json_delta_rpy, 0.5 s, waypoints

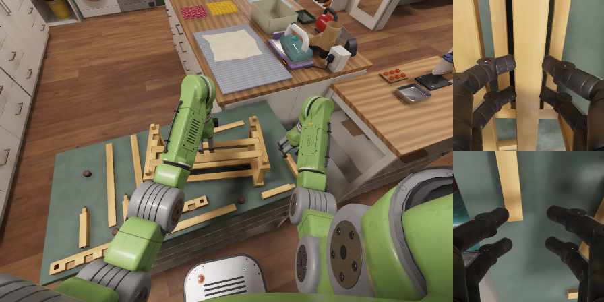R 507 -362 90, 5 7 -100, -10 99 6, 36, tips 18 -26 146, 18 26 147, -18 26 147, -18 -26 146. L 539 -21 182, 0 0 -100, 100 -8 0, 22, tips 18 19 146, 18 -19 146, -18 -19 146, -18 19 146. Base. Camera 103 -15 797, 54 -10 -84, -19 -98 0

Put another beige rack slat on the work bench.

{"right": {"position": {"x": 0.0, "y": 0.2, "z": 0.2}, "index": {"index_x": 0.0, "index_y": 0.1, "index_z": 0.1}, "middle": {"middle_x": 0.0, "middle_y": -0.1, "middle_z": 0.1}, "ring": {"ring_x": 0.0, "ring_y": -0.1, "ring_z": -0.1}}, "left": {"position": {"x": -0.4, "y": 0.1, "z": 25.4}, "grip": 0.06, "thumb": {"thumb_x": 0.0, "thumb_y": -20.1, "thumb_z": -9.0}, "index": {"index_x": 0.0, "index_y": 29.0, "index_z": -14.0}, "middle": {"middle_x": 0.0, "middle_y": 30.0, "middle_z": -14.0}, "ring": {"ring_x": 0.0, "ring_y": -30.2, "ring_z": -15.0}}, "base": {"forward": 0.0, "left": -0.2, "turn_left": 0.0}}
